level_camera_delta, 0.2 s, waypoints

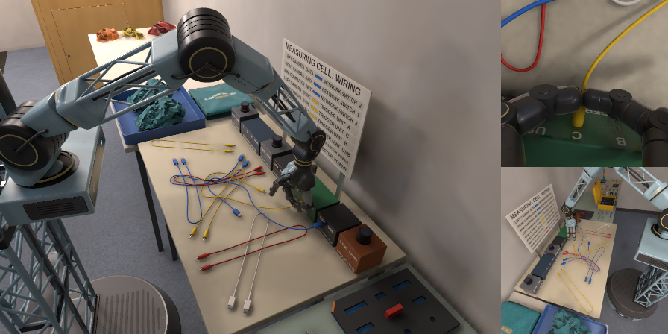R 163 869 893, -7 100 -5, -53 1 85, 0, tips 0 -14 158, 30 95 176, 0 7 160, -30 95 176. Base. Camera 909, 1 62 79, 100 -1 0

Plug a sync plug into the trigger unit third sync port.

R499499501500500500501t500497499i500517491m500506499r500524486 B500500500
